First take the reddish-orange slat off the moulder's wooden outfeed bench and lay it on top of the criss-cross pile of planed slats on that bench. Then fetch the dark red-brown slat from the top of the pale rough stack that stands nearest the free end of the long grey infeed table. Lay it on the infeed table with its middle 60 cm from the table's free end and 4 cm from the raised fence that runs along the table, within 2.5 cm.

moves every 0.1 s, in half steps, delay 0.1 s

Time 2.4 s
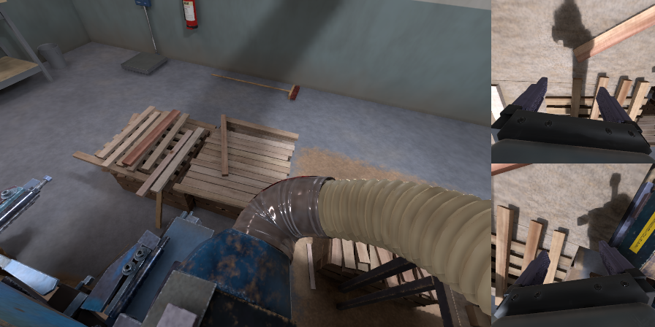C550 R623611165506600494402505482094e632556256 L721598117495600498411496545094e738552204

hold
B500500502
B501499509
B502499517
B503498526
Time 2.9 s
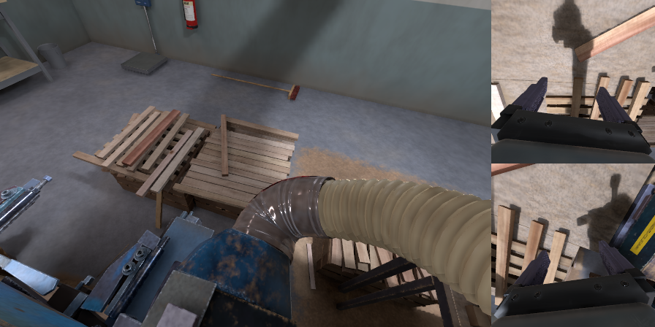C550 R625611163506600494402505479094e632556254 L724598118495600498410496543094e740552205

B503498534
B504497542
B505497550
B505496556
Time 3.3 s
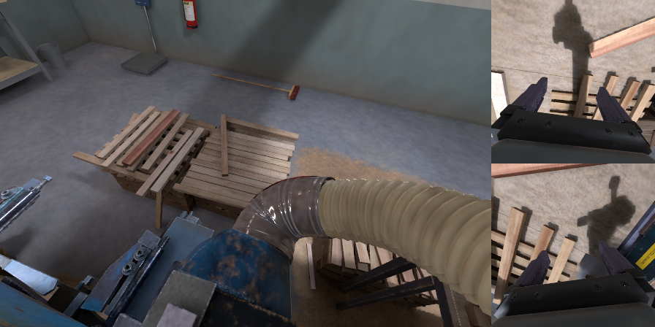C550 R638611155507600495406505467094e634556245 L742598122495600498405496531094e746552210

B506496562
B507496567
B507495572
B507495576
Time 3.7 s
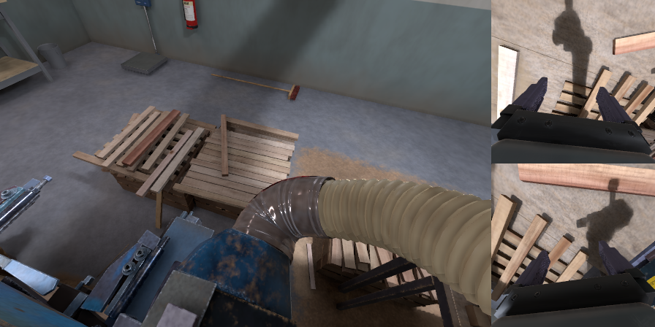C550 R661611144508600496414505449094e638556232 L769598133496600497401496511094e756552221

B508495578
B508495580
B508495581
B508495581
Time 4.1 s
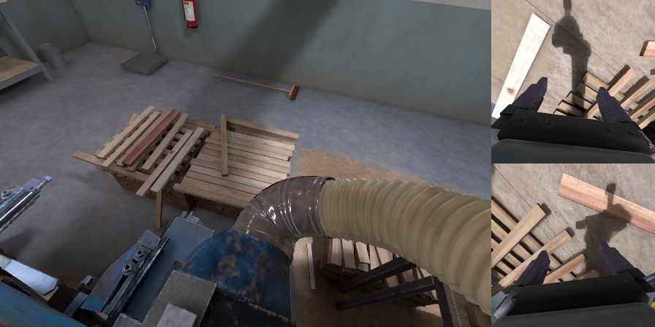C550 R690611138508600498429505429094e647556218 L798598154497600496401496486094e764552235

B508495580
B508495578
B508495575
B507495571
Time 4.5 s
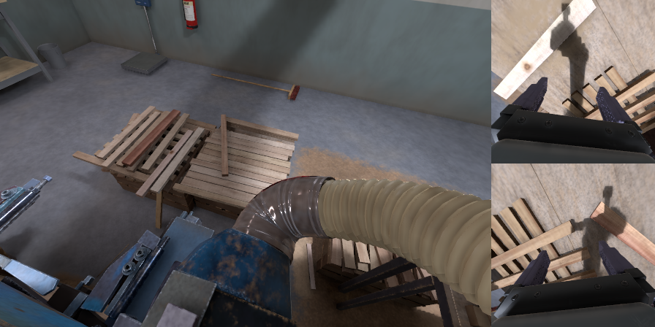C550 R719611139509600500448505415094e658556206 L821598180498600495407496463094e768552251

B506496566
B506496561
B505496555
B505497549
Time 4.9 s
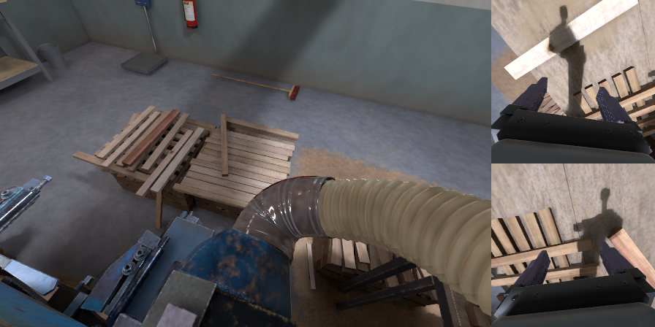C550 R742611145508600502465505406094e669556200 L833598205499600495416496446094e768552264

B504497541
B503498533
B502498525
B502499516
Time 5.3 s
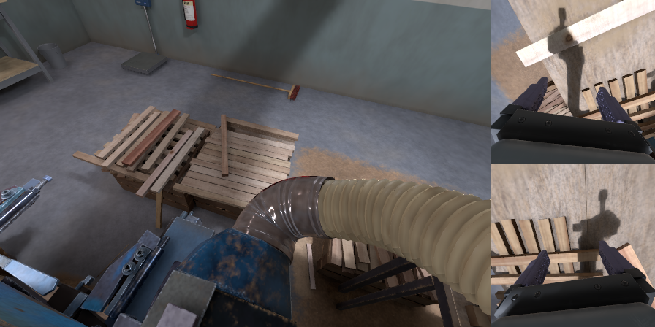C550 R754611150508600503475505403094e676556197 L838598219499600495422496438094e767552272

B501500508
hold
hold
hold
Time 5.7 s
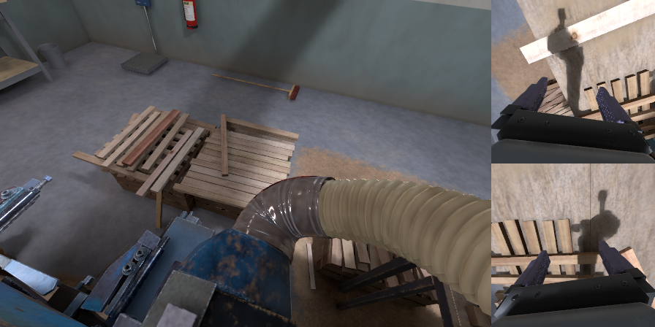C550 R755611151508600503477505403094e677556197 L839598221500600495423496437094e767552273

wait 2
R500502500 L500502500
R500510500e500510500 L500510500e500510500
R500524500e500524500 L500524500e500524500
R498536501e500536500 L498536501e500536500
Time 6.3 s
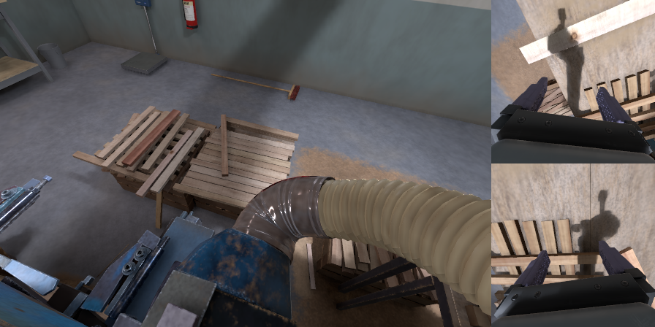C550 R756613151508600503477505403094e677559197 L839600221500600495423497437094e767554272

R500546500e501540502 L500546500e498540499
R500550500e501540504 L500550500e497542497
R500546500e501540502 L500544500e499540498
R500540500e500540500 L500540500e500540500
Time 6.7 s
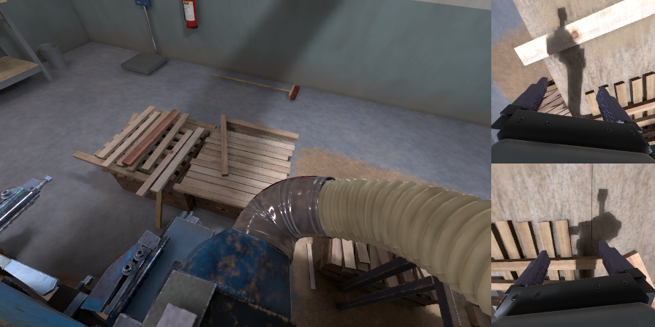C550 R755623151508600503477505403094e677567197 L839610221499600495423496437094e767563272

R500538500e499540498 L500538500e500540500
R500540500e500540500 L500540500e500540500
R499540498e500540500 L500540500e500540500
R500538500e500540500 L500538500e500540500
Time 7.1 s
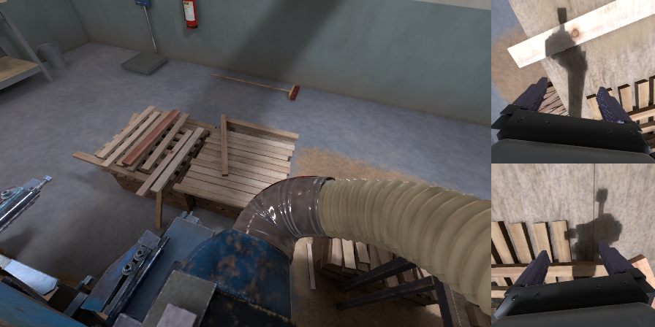C550 R755632151508600503477505403094e677576197 L839619221500600495423497437094e767572272

R500538500e500540500 L500538500e500540500
R500538500e499540498 L500538500e500540500
R500534500e499540496 L500534500e502540501
R500522500e496536495 L500522500e503534503
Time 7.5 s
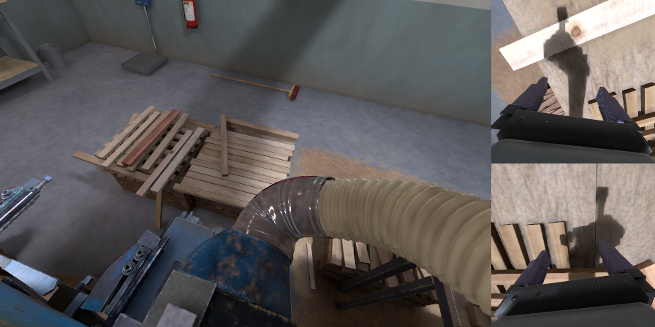C550 R755641151508600503477505403094e677585197 L839627221500600495423496437094e767581272

Re497518497 Le503518503
hold
R502500499
hold
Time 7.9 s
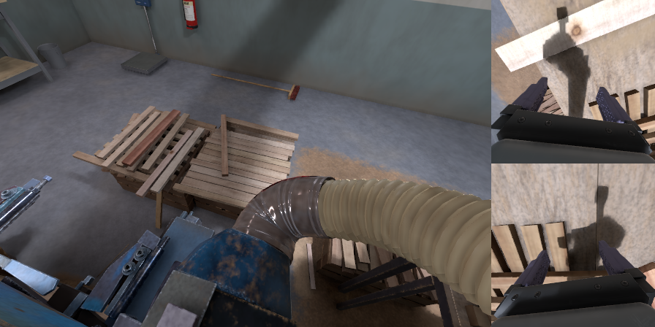C550 R755642151508600503477505403094e677587196 L839629221500600495423497437094e767583273

hold
L500502500
hold
Re490504503
hold
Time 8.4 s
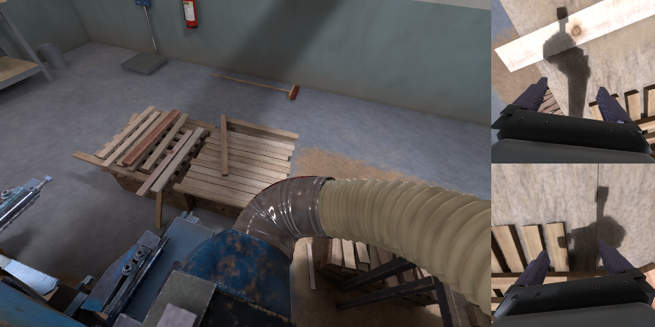C550 R756643151508600503477505403094e676588197 L839629221500600495423497437094e767583273

Re488504502
hold
hold
R491500492499502498500
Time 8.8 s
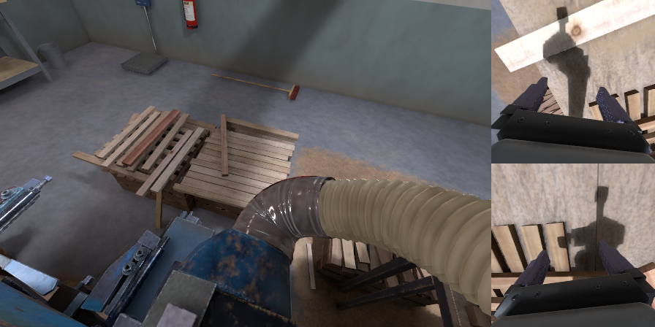C550 R755643151508600503477505403094e675588197 L839629221500600495423496437094e767583273

R482500481499502496500
R466500462496504493500e473510506
R455498447495506491500e466512511
R440498435495508489500
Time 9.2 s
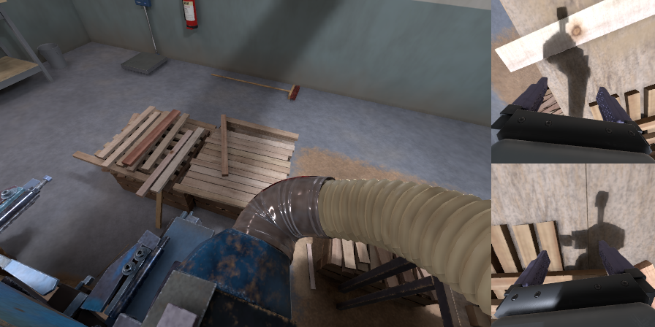C550 R749642143513599500474503404094e669590198 L839629221499600495423496437094e767583273

R434496426493510485500
R430498423493510485500
R430498423492510488500
R430496421492510488500
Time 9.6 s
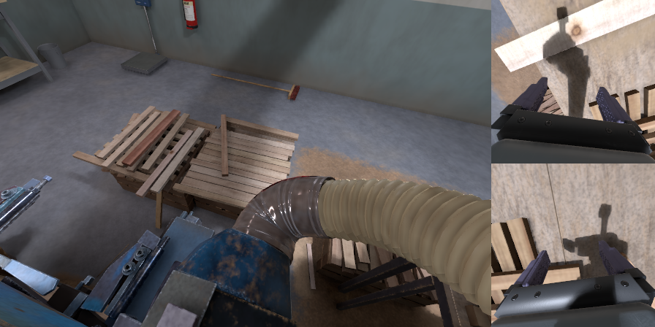C550 R736642129522597495468502405094e666591202 L839629221500600495423496437094e767583273

R430496421491510486500
R430496421491510486500
R430496423492508488500
R430496427494506487500e527490477
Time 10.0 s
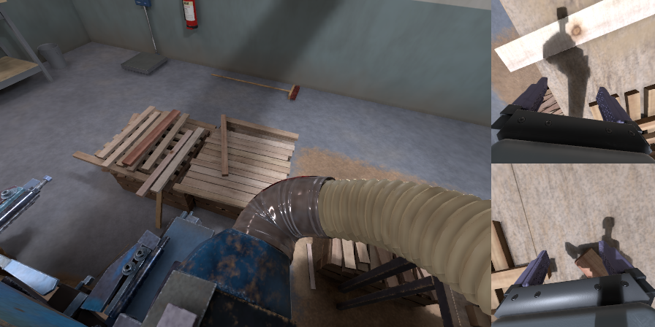C550 R720641111532594487461501408094e670590203 L839629221500600495423496437094e767583273

R424498437494504487500e524490470
R415500453495496489500e527488467
R409502469496486489500e533482458
R405504483497478490500
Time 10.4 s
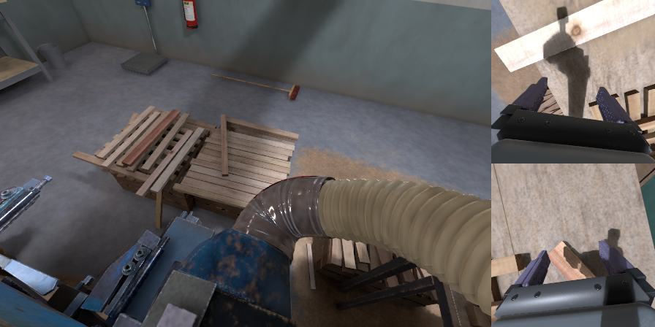C550 R700641098542590485464501407094e679587195 L839629221500600495423497437094e767583273

R400506493500474492500
R396508501500472492500
R396508502500472492500
R396506502500472492500
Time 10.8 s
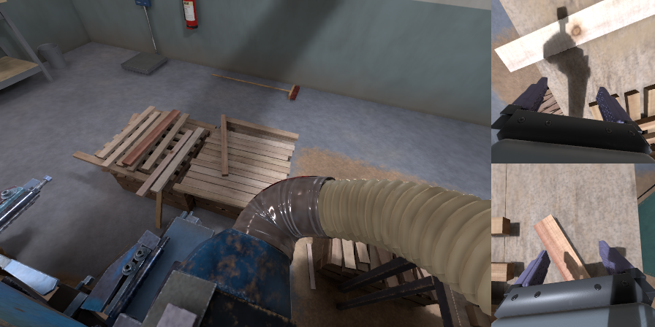C550 R678642098550586493484501401094e682581180 L839629221500600495423496437094e767583273

R396506501500472492500
R396506501500472492500
R396506501500472492500
R406504500500474492500
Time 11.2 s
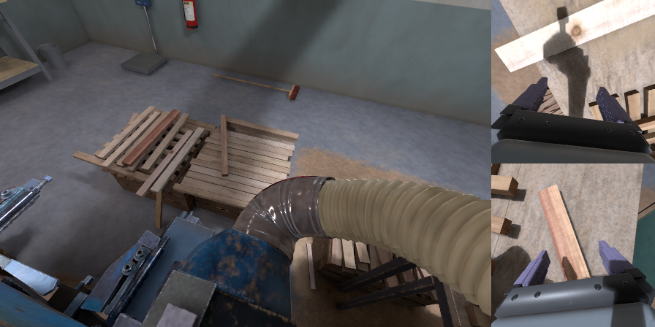C550 R656643098557582504506500400094e671578164 L839629221500600495423496437094e767583273

R421504501500478494500
R444502502501486496500
R465502502499492498500
R485502500500496500500
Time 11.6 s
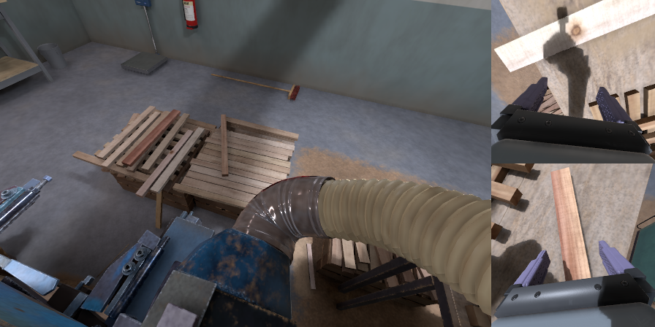C550 R642644098559580511518500402094e658577158 L839629221500600495423496437094e767583273

R496500499
hold
hold
R500516500
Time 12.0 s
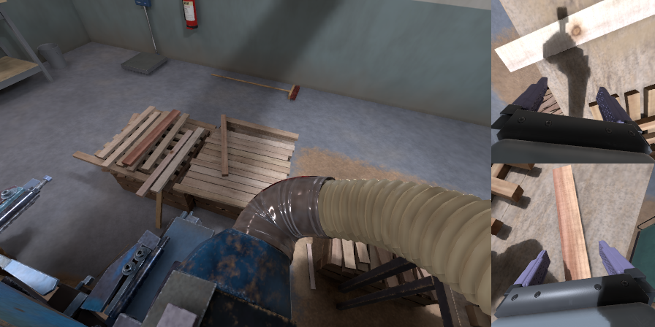C550 R642644098559580511519500402094e658577158 L839629221500600495423496437094e767583273

R501534502
R499550504
R501558502
R500554500
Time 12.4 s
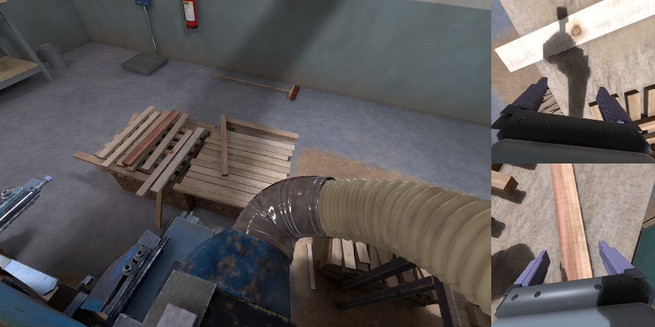C550 R642654098559580512519500402094e650580161 L839629221500600495423496437094e767583273

R500544500
R500532500
R498522501
hold
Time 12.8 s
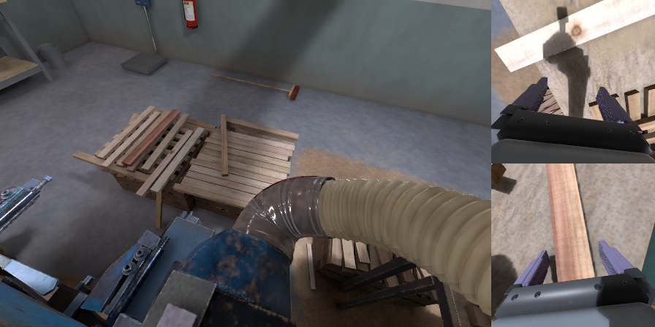C550 R642662098559580512519500402094e644580162 L839629221500600495423496437094e767583273

R499502498
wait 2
R500500500500500500460
R500500500500500500460
R500500500500500500460
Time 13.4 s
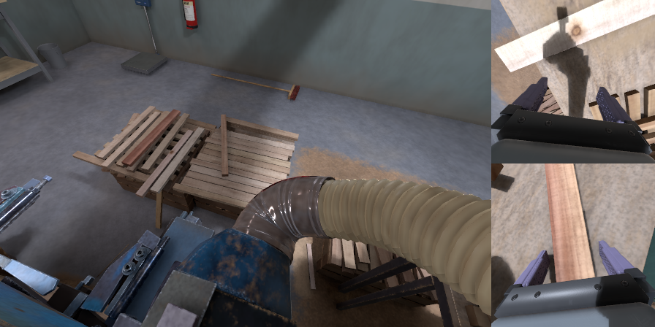C550 R642662098559580511519500402094e644580162 L839629221500600495423497437094e767583273

R498500501500500500460
R500500500500500500460
R500500500500500500460
R500498500500500500490
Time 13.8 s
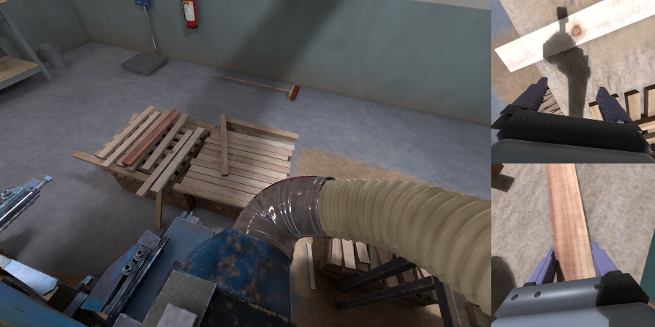C550 R642662098559580511519500402064e644580162 L839629221500600495423497437094e767583273

R500492500500500500490
R500480500500500500490
R503464497500504500500
R507454496500508500500
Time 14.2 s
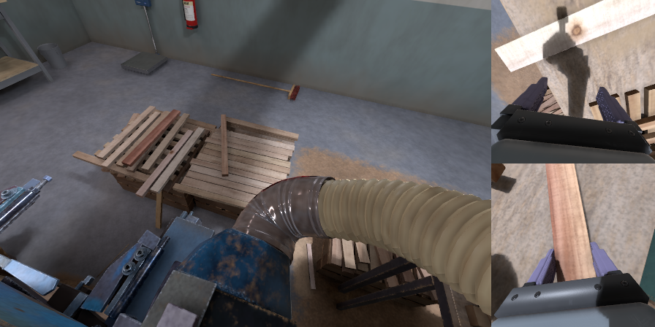C550 R642659099559580511518500402064e648581162 L839629222500600495423497437094e767583273

R512446498500514500500
R517444501500518500500e568490496
R523450501499524498500
R526456503501528498500
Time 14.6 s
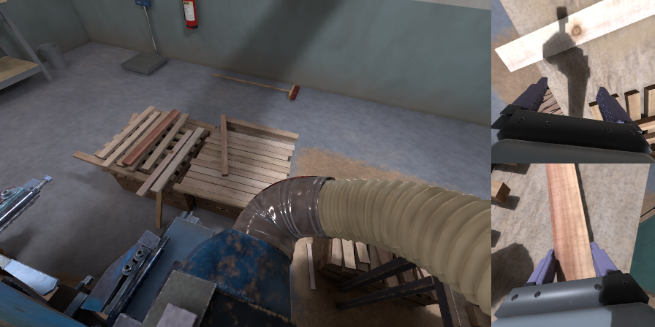C550 R645648099559581503506499400064e663579162 L839629221500600495423497437094e767583273

R528456504501530498500
R528456502500530500500
R523460501500526500500
R520466502501520498500
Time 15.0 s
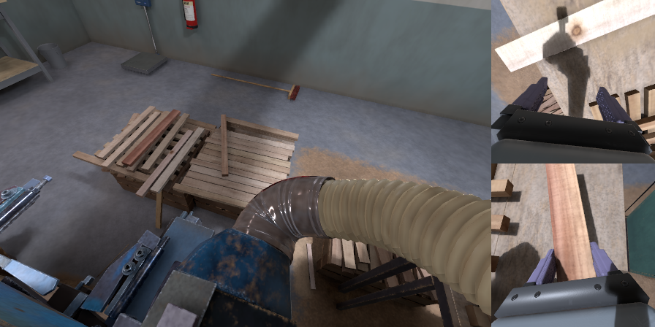C550 R651639099558580489481500402064e679575165 L839629221500600495423497437094e767583273

R513476500499514498500
R508484500500510500500
hold
hold
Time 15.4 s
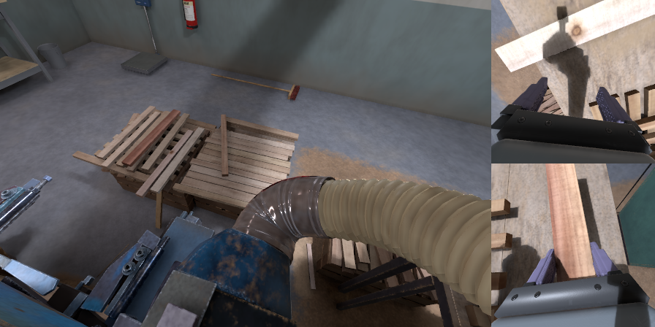C550 R654635100557580483471500404064e684574166 L839629222500600495423497437094e767583273

R499496498
hold
hold
B498504500
